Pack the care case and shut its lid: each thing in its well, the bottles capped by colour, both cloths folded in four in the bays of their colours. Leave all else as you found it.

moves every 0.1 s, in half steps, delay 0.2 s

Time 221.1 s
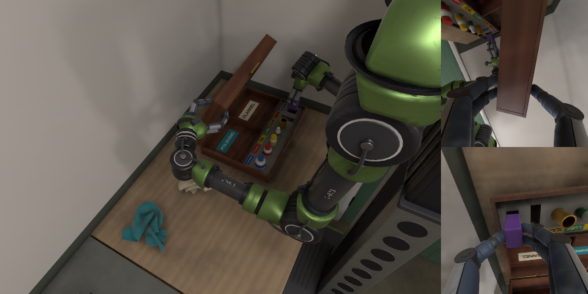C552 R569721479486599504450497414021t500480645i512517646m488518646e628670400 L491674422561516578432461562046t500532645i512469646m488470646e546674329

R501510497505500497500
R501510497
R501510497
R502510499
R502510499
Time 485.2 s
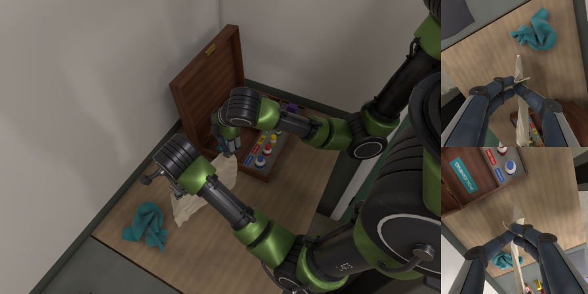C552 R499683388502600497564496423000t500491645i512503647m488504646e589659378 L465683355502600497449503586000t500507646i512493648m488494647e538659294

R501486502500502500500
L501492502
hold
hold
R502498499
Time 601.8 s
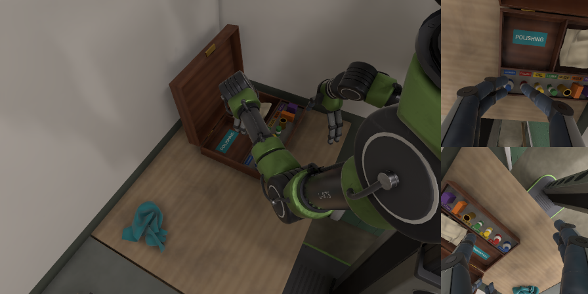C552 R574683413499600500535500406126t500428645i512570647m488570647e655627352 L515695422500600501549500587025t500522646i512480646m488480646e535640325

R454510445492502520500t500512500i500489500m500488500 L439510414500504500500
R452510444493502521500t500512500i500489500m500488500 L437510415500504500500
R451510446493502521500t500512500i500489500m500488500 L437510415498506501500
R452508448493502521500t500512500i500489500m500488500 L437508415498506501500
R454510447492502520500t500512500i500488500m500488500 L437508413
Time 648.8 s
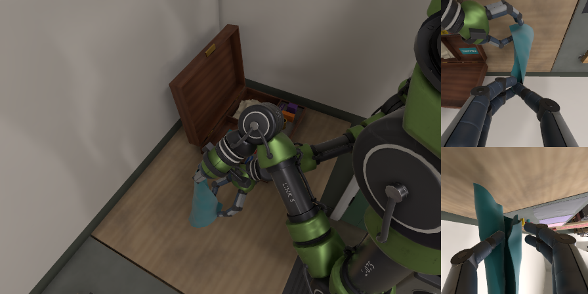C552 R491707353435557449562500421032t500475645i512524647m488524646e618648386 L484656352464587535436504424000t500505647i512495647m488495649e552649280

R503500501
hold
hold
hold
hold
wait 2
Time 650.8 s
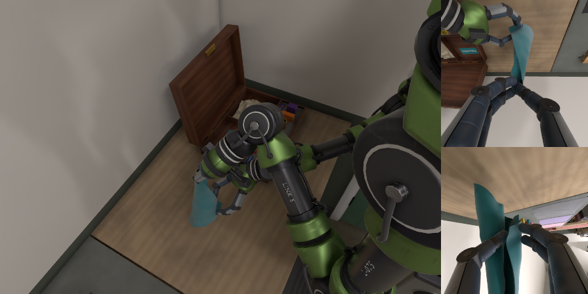C552 R491707353435557449562500421016t500483645i512514647m488517646e618648386 L484656352464587535436504424000t500505647i512495647m488495649e552649280

Rt500504500i500495500m500496500
Rt500504500i500495500m500496500
Rt500504500i500495500m500496500
Rt500504500i500494500m500496500
Rt500504500i500494500m500495500
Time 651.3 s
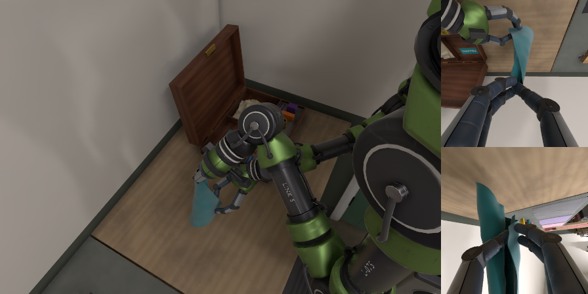C552 R491707353435557449562500421003t500489645i512507647m488511646e618648386 L484656352464587535436504424000t500505647i512495647m488495649e552649280

Rt500504500m500495500
Rt500505500m500495500
Rt500504500m500495500
Rt500501499m500494499
Rt500506497i500493497m500496498
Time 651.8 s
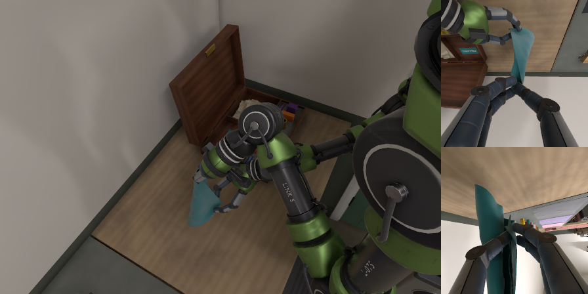C552 R491707353435557449562500421000t500491647i512505648m488506647e618648386 L484656352464587535436504424000t500505647i512495647m488495649e552649280

Rt500510496i500491496m500494497
Rt500512495i500490495m500493496
hold
hold
Rm500493497
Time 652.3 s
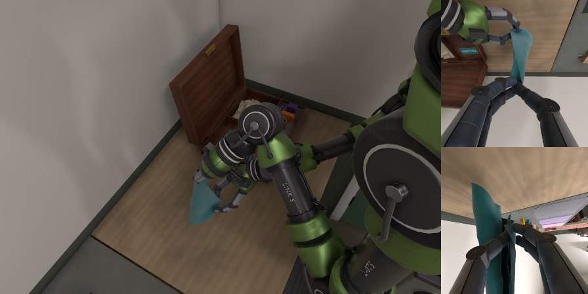C552 R491707353435557449562500421000t500492646i512504648m488505647e618648386 L484656352464587535436504424000t500505647i512495647m488495649e552649280

hold
hold
hold
hold
hold
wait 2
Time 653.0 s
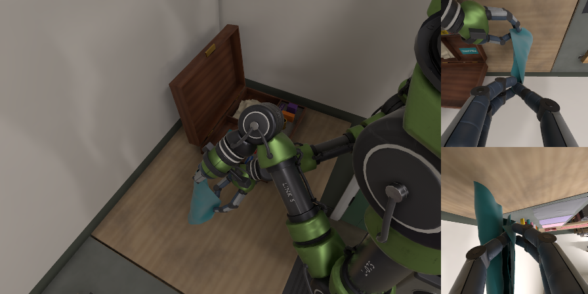C552 R491707353435557449562500421000t500492646i512504648m488505647e618648386 L484656352464587535436504424000t500505647i512495647m488495649e552649280

hold
hold
hold
hold
hold
hold
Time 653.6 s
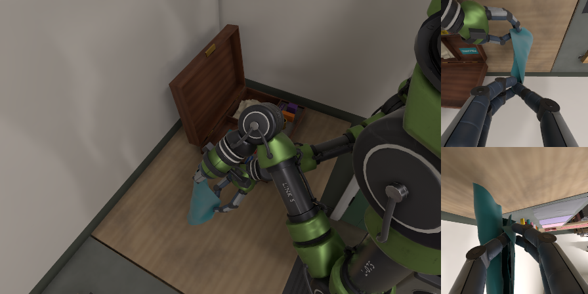C552 R491707353435557449562500421000t500492646i512504648m488505647e618648386 L484656352464587535436504424000t500505647i512495647m488495649e552649280

hold
hold
hold
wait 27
R504498500 L502498499503498501500
R505498502502500499500 L502498499505496502500
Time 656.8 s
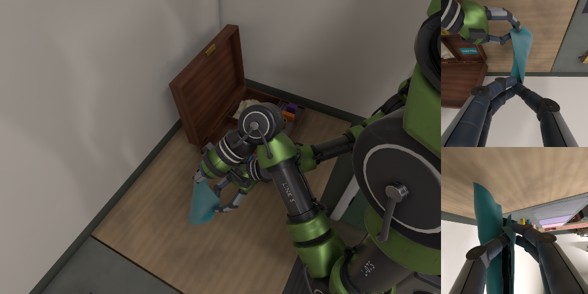C552 R491707353435557449562500421000t500492646i512504648m488505647e618648386 L484656352464587535436504424000t500505647i512495647m488495649e552649280

R506496504503500496500 L502500499508492503500
R504494504503500496500 L501500497513488503500
R505492506504500496500 L501500497517484503500
R506492508504500496500 L499500498521480503500
R508490512505500493500 L499500498526478503500
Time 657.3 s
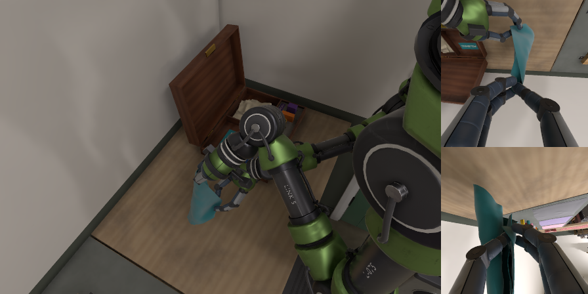C552 R492706354437559450562500421000t500492646i512504648m488505647e618648386 L484656352461584538440508421000t500505647i512495647m488495649e553648279

R509490513505500493500 L499500498529476504500
R509488513505500493500 L498500496530476503500
R509490513505500493500 L498500496531474500500
R508488512507500492500 L498502496530476496500
R508488512507500492500 L497500499530476496500
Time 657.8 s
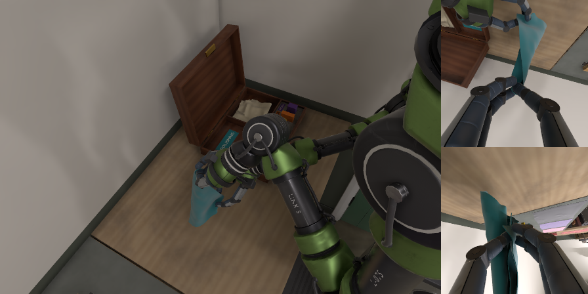C552 R493705357440564452562500421000t500492646i512504648m488505647e620647386 L483656352452575546454524415000t500505647i512495647m488495649e555648274

R508486512507500492500 L497500499529478495500
R509486513507500492500 L497500499528478493500
R508486512505500493500 L497500499527478491500
R508488512505500493500 L497500499527478491500
R507488510505500493500 L497500499526478489500
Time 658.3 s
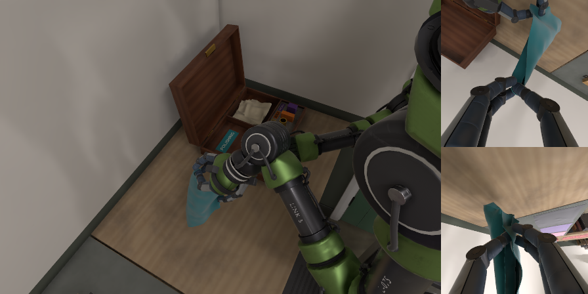C552 R495702360444570456562500421000t500492646i512504648m488505647e620647386 L482656352446566553470544415000t500505647i512495647m488495649e558647270

R507488510507500492500 L497500499526480489500
R508490512507500492500 L497500499525480487500
R508490512507498492500 L497500499525480487500
R508490512507498492500 L496500500524480486500
R508490512507500492500 L496500500524480486500
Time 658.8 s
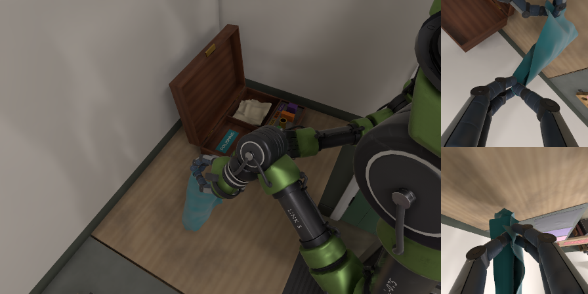C552 R496700363448575459562500421000t500492646i512504648m488505647e621647386 L481656352443560556488562422000t500505647i512495647m488496648e560647269

R508490512505500493500 L496500500523480484500
R508490512505500493500 L496500500523482484500
R508490512507500492500 L496498500523482484500
R508488512507500492500 L497498499522482482500
R508488512507500492500 L497498499522482482500
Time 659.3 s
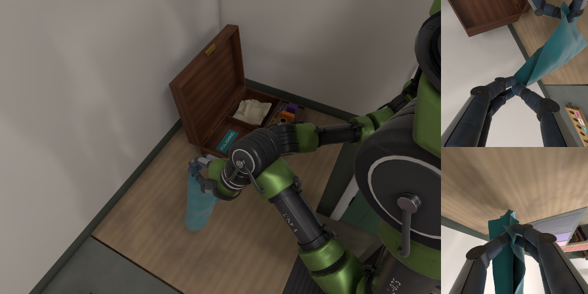C552 R498698365453580462562500422000t500492646i512504648m488505647e620647385 L479656352441556558507575434000t500505647i512495647m488496648e561647270

R508488512505500493500 L497500499522482482500
R507488510505500493500 L496500500522482482500
R507488510507500492500 L496500500521482480500
R505488511507500492500 L496498500520482481500
R505488511507500492500 L497498499519482479500
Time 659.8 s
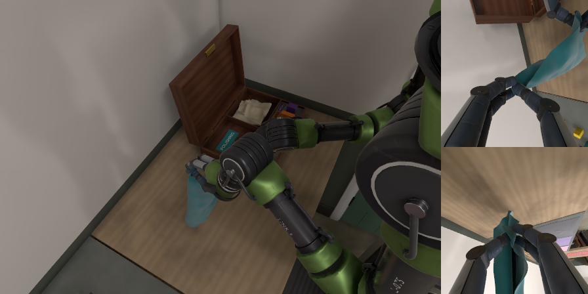C552 R499696368457584466562500422000t500492646i512504648m488505647e620647385 L478656353440554559526583450000t500505647i512495647m488496648e562647272

R505488511507500492500 L497500499519482479500
R507486510507500492500 L497500499519482479500
R507486510507500492500 L496498500519482479500
R507486510505500493500 L496498502519480479500
R504486509505500493500 L496498500519480479500
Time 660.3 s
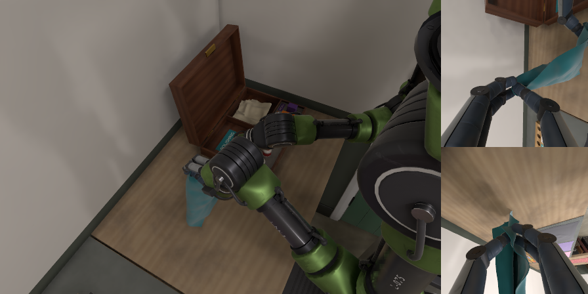C552 R500694370462588470562500422000t500492646i512504648m488505647e618648385 L477656353441555559543583465000t500505647i512495647m488496648e562647274

R504486509505500493500 L496498500518482478500
R504486509507500492500 L496498500518482478500
R504486509507500492500 L496498500518482478500
R504486509507500492500 L497498499517482480500
R506486508505500493500 L497498499513484482500
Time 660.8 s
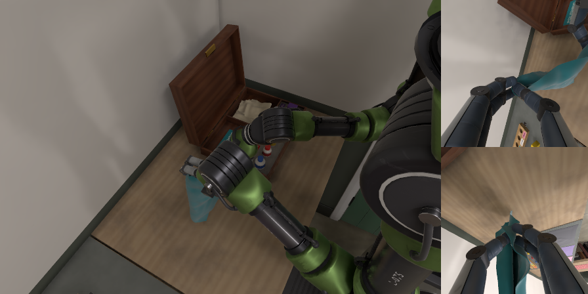C552 R501691373467591474562500422000t500492646i512504648m488505647e616648384 L476656353441557558560578484000t500505647i512495647m488496648e561647277

R505488506504500494500 L498498501511486486500
R504492504503500496500 L500498500509490487500
R504494503503500496500 L500500500508492489500
R504494503 L500500500505494493500
L502498499503496496500
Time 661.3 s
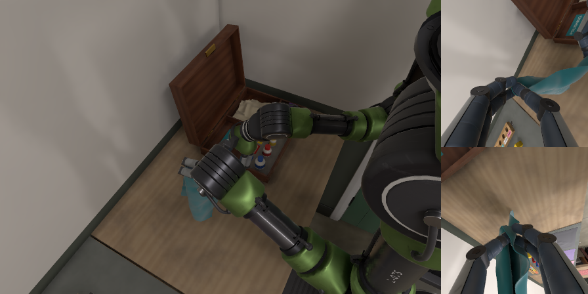C552 R502688375472593478562500422000t500492646i512504648m488505647e613648384 L475656353443559557572570500000t500505647i512495647m488496648e560648279

L502498499
hold
hold
hold
hold
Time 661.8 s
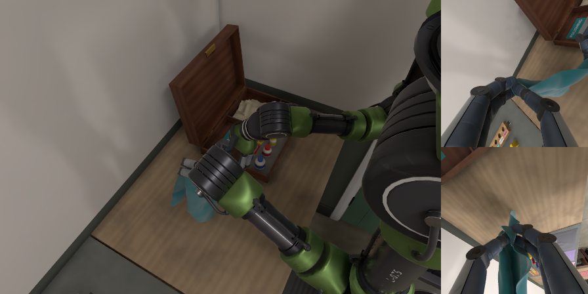C552 R502688375473594478562500422000t500492646i512504648m488505647e613648384 L475656353443559556573568503000t500505647i512495647m488496648e560648279

hold
hold
hold
hold
hold
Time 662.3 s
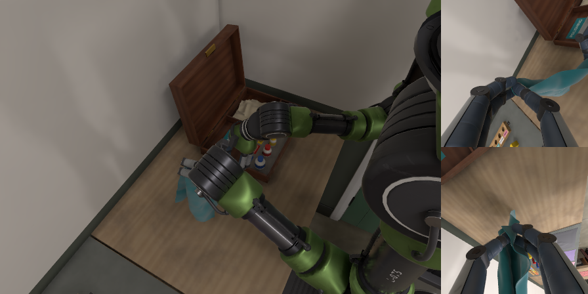C552 R502688375473594478562500422000t500492646i512504648m488505647e613648384 L475656353443559556573568503000t500505647i512495647m488496648e560648279

hold
hold
hold
hold
hold
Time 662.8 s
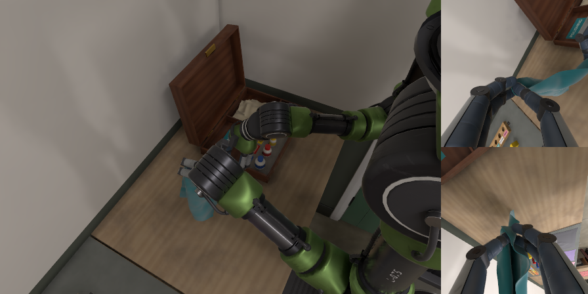C552 R502688375473594478562500422000t500492646i512504648m488505647e613648384 L475656353443559556573568503000t500505647i512495647m488496648e560648279

hold
hold
hold
hold
hold
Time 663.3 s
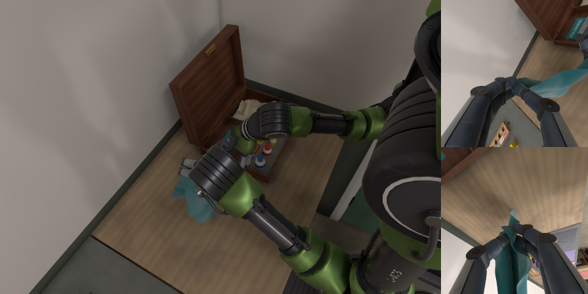C552 R502688375473594478562500422000t500492646i512504648m488505647e613648384 L475656353443559556573568503000t500505647i512495647m488496648e560648279

hold
hold
hold
hold
hold
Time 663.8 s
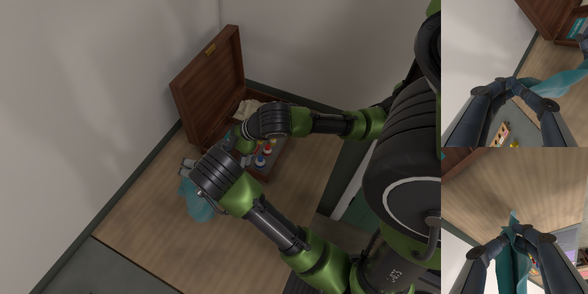C552 R502688375473594478562500422000t500492646i512504648m488505647e613648384 L475656353443559556573568503000t500505647i512495647m488496648e560648279

hold
hold
hold
hold
hold
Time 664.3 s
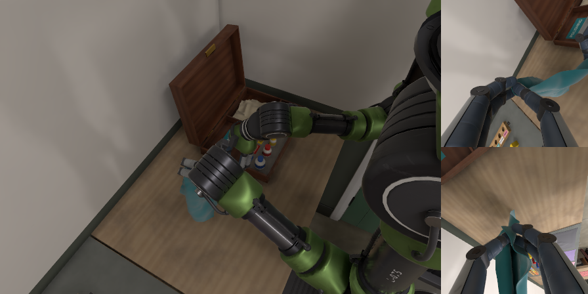C552 R502688375473594478562500422000t500492646i512504648m488505647e613648384 L475656353443559556573568503000t500505647i512495647m488496648e560648279

hold
hold
hold
R502498499502500499500 L502498499501498497500
R503496501 L502498499503496496500
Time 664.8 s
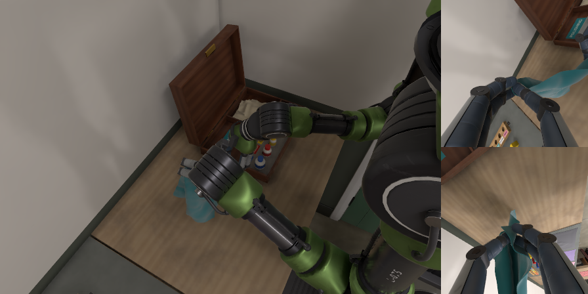C552 R502688375473594478562500422000t500492646i512504648m488505647e613648384 L475656353443559556573568503000t500505647i512495647m488496648e560648279

R503496501503500496500 L500498500505494493500
R504494503 L500500500506492490500
R504492504503500496500 L500500500507490487500
R504490507504500496500 L499500498508486485500
R504488507506500495500 L498500501511484481500
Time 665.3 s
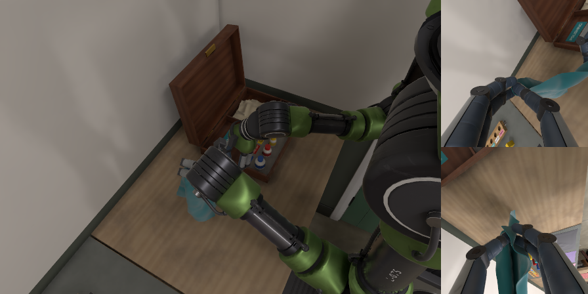C552 R503687375475595480562500422000t500492646i512504648m488505647e612648384 L474656353443561556576564507000t500505647i512495647m488496648e559648280

R504488507505500493500 L496502502513482480500
R504488504505500493500 L496502500513480478500
R504490507505500493500 L496504500513480476500
R503490505507500492500 L496502500511478477500
R504490507507498492500 L496504500511478477500
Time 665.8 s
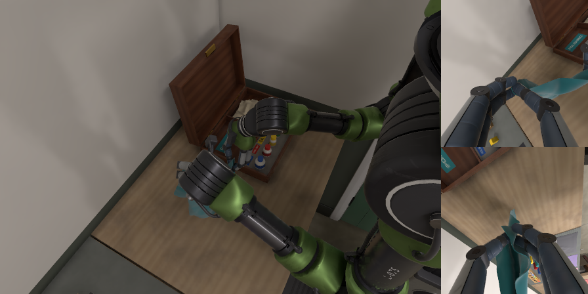C552 R503685377479596483562500422000t500492646i512504648m488505647e610649383 L473657353446564554583551523000t500505647i512495647m488496648e558648281

R504490507507498492500 L496504500508478476500
R504490507505500493500 L496504500507478474500
R503490505505500493500 L496502502507478474500
R503490505505500493500 L496504502504478473500
R503490505507500492500 L496506502504476473500
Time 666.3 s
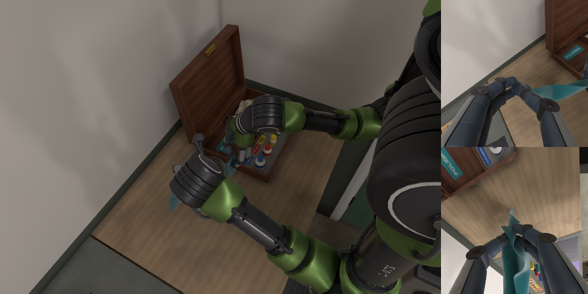C552 R503683379485598488563500422000t500492646i512504648m488505647e606649383 L472658353450571549586533540000t500505647i512495647m488496648e555649283

R503490505507500492500 L496506502502476472500
R503490505507500492500 L496506502502476472500
R503488505505500493500 L496504500500476473500
R503490505505500493500 L494506501500474473500
R501490506505500493500 L495506503498472474500
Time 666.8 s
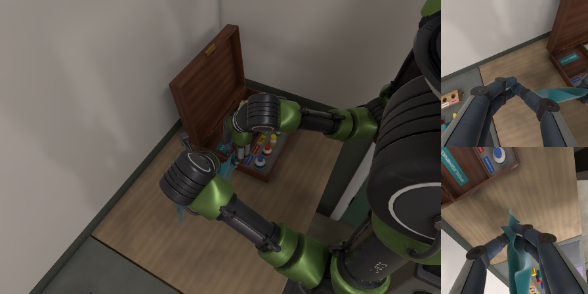C552 R504681380491599493563500422000t500492646i512504648m488505647e603649383 L471660354457580543582514555000t500505647i512495647m488496648e551649285

R501490506507500492500 L495506503498472474500
R501490506507500492500 L496506502498472474500
R502492504505500493500 L496506502496472475500
R500492504505500493500 L495508503496472475500
R500490504504500496500 L495508503495472476500
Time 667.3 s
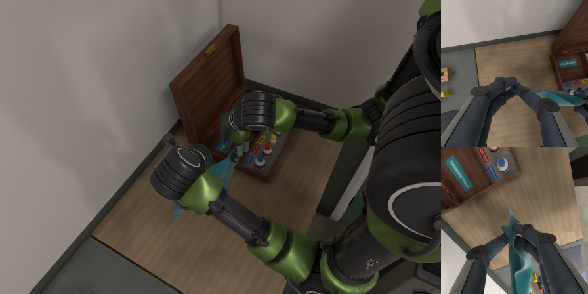C552 R504679382496600497563500422000t500492646i512504648m488505647e599649382 L470662354466588534570500571000t500505647i512495647m488496648e547649287

R500490504504500496500 L495508503495470476500
R501492506 L495508503493470477500
R501492506 L496508504493470477500
R500492504 L497508504492470479500
R500490504 L495508503492468479500
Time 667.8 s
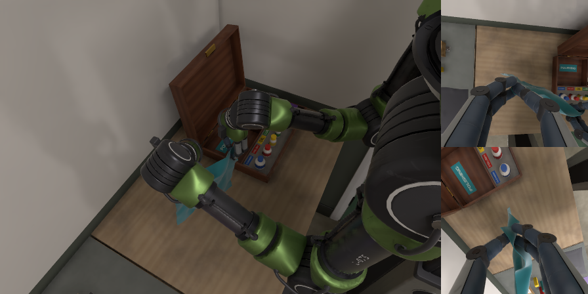C552 R503678383500600500563500422000t500492646i512504648m488505647e596649381 L468664354477595523552492585000t500505647i512495647m488497648e542649290

R500492504 L495508503491468482500
R500492504 L494510501492468484500
R499492503 L495510503493470486500
R499492503 L495510503493468486500
R499492503 L496510502493468486500
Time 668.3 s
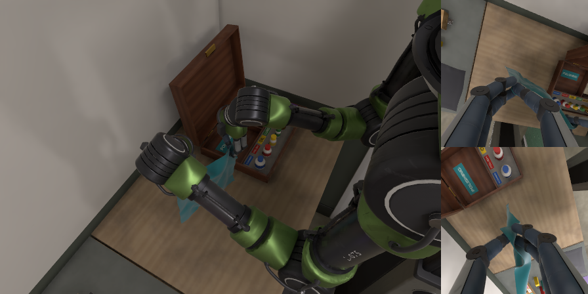C552 R503676384500600500563500422000t500492646i512504648m488505647e595649381 L467667355487598512529492595000t500505647i512495647m488497648e538648292

R499492503 L496512500494468487500
R499492503 L496510500493468490500
R499492503 L496512502494468492500
R499492503 L496512502495468494500
R496492502 L496512502497468495500
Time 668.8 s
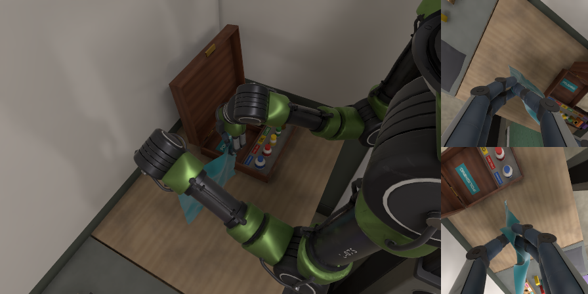C552 R502675385500600500563500422000t500492646i512504648m488505647e594648381 L466669355495600505505495600000t500505647i512495647m488497648e536648294

R496494502 L497510499497470495500
R496494502 L497510499498474496500
L497508499496478497500
R500496500 L498506501497482499500
R500496500 L500504500497486499500
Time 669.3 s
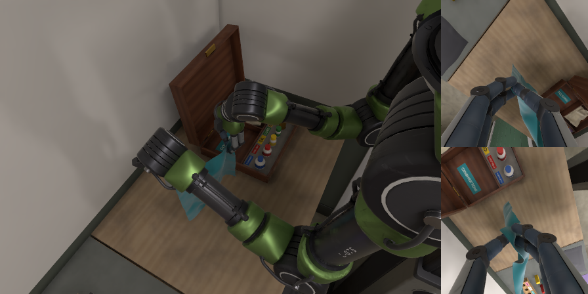C552 R501674385500600500563500422000t500492646i512504648m488505647e592648381 L465672355498600502484498599000t500505647i512495647m488497648e536648294

L503504501500490500500
L502502499
hold
hold
hold
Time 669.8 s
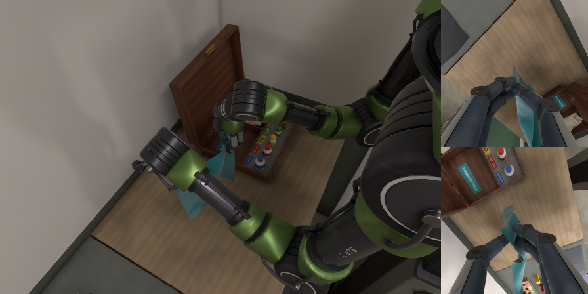C552 R501673385500600500563500422000t500492646i512504648m488505647e592648381 L464673355499600501474499596000t500505647i512495647m488497648e537648294

hold
hold
hold
hold
hold
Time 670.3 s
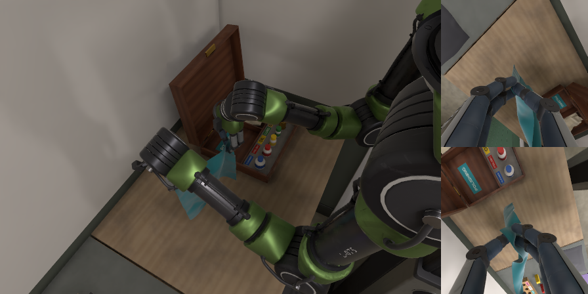C552 R501673385500600500563500422000t500492646i512504648m488505647e592648381 L464673355499600501474499596000t500505647i512495647m488497648e537648294

hold
hold
hold
hold
hold
hold
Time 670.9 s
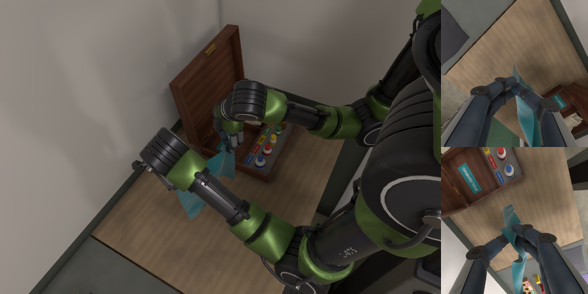C552 R501673385500600500563500422000t500492646i512504648m488505647e592648381 L464673355499600501474499596000t500505647i512495647m488497648e537648294

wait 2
R501500502 L501500502500498500500
R498500505 L497500504
R493502508502498499500 L492500506500496500500
R490504512504498498500 L486500507
R488504513503500496500 L482502509500496500500
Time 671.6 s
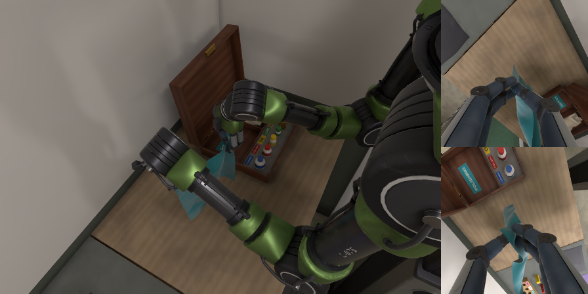C552 R500673386500600500563500422000t500492646i512504648m488505647e591648381 L464673356499600501473499596000t500505647i512495647m488497648e536648294

R487504513503500496500 L480504510500496500500
R487506513503500496500 L480504510500494500500
R485506514504500498500 L480502510500494500500
R485508514504500498500 L482502509500494500500
R485508514503500496500 L481504512500494500500
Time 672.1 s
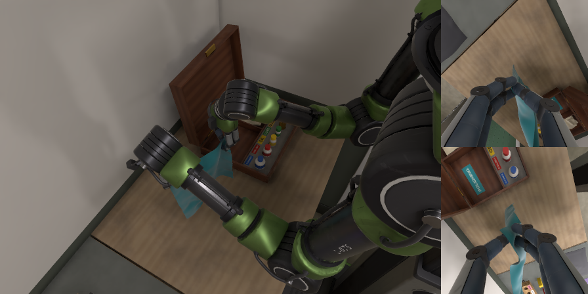C552 R497674388503600502563500423000t500492646i512504648m488505647e588648381 L460674358500600501470499595000t500505647i512495647m488497648e533647296

R485506514503500496500 L481504512500494500500
R485506514503500496500 L481502512500494500500
R486506516504500498500 L481502512
R487506515504500498500 L480502510501494502500
R487504515504500498500 L482502509
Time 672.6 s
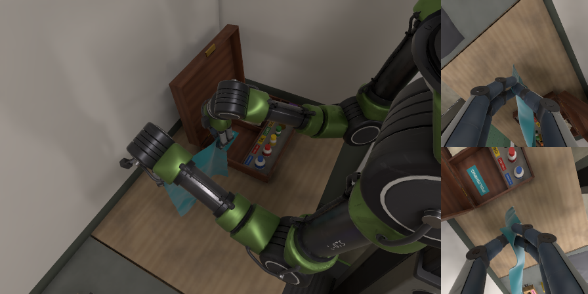C552 R494676392505600504563500423000t500492646i512504648m488505647e584647381 L455675360500600500466500594000t500505647i512495647m488497648e530646299

R488504513503500496500 L484502508500494500500
R491504509 L490502507
R496504504502500499500 L494502505
R499500503 L497500504
hold
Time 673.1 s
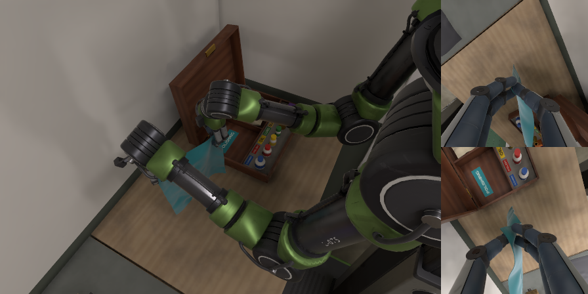C552 R491678395508600506563500423000t500492646i512504648m488505647e580646381 L451676362500600500462500593000t500505647i512495647m488497648e527645301

hold
hold
hold
R502500499
hold
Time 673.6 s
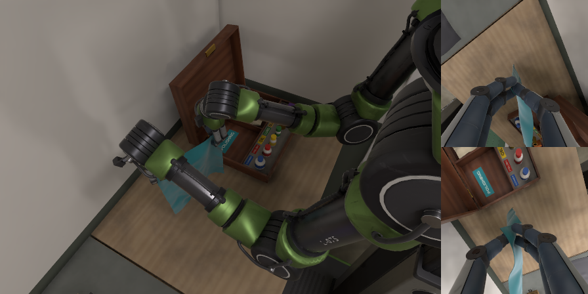C552 R490678395507600507563500423000t500492646i512504648m488505647e580646382 L450676363500600500462500593000t500505647i512495647m488497648e526645301

hold
hold
hold
hold
hold
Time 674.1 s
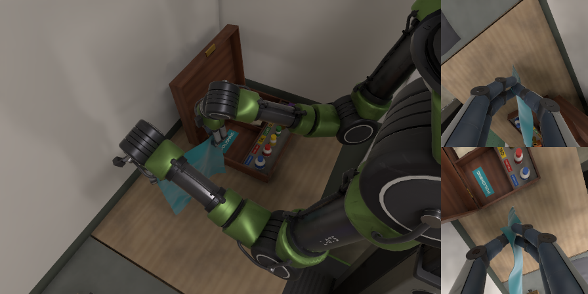C552 R490678395507600507563500423000t500492646i512504648m488505647e580646382 L450676363500600500462500593000t500505647i512495647m488497648e526645301

hold
hold
hold
hold
hold
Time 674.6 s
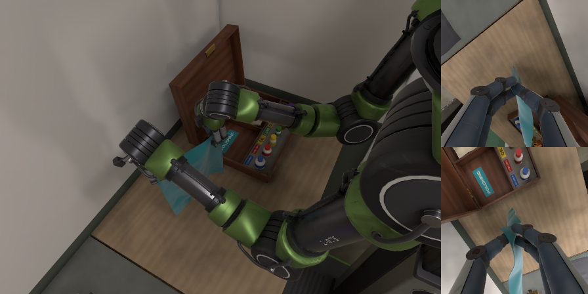C552 R490678395507600507563500423000t500492646i512504648m488505647e580646382 L450676363500600500462500593000t500505647i512495647m488497648e526645301

hold
R504504498 L504500498500498500500
R504512496 L504502496500496500500
R506522495 L508506494500494500500
R509528491 L511508490500492500500
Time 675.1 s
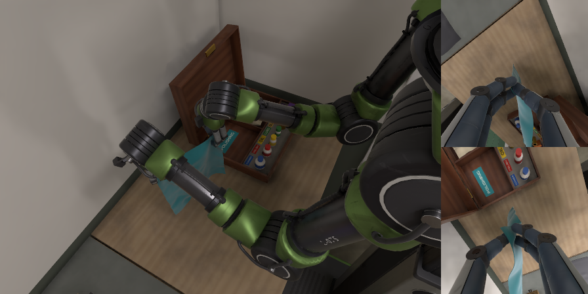C552 R490678395507600507563500423000t500492646i512504648m488505647e580646382 L450676363500600500462500592000t500505647i512495647m488497648e526645301

R513532487 L515514486500492500500
R518534482 L519518479498490501500
R522532478 L523524475498490501500
R524530472500500500500 L526526471501490502500
R524528472 L530528470501492502500
